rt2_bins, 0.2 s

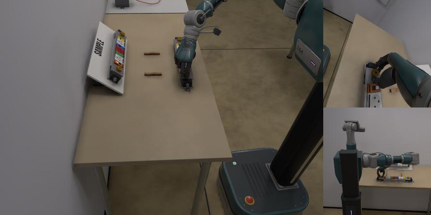R 421 -243 56, 0 1 -100, 49 87 1, 19, tips 15 29 124, 23 65 126, 5 62 125, -10 43 56, -22 41 51. Base. Camera 673 644 744, -11 -70 -70, -99 14 2

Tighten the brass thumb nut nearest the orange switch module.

0 128 128 129 129 128 144 197 128 126 128 128 130 128 128 130 128 128 128 128 128 128 128 128 128 128
